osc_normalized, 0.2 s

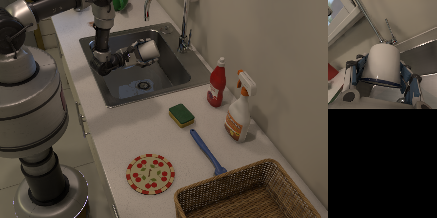R 592 173 968, 95 29 -14, 11 -72 -69, 81. Camera 128 -1029 1879, 30 64 -71, 92 -38 4

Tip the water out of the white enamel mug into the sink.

[0.001, 0.000, -0.007, 0.006, 0.017, 0.000, -0.06]
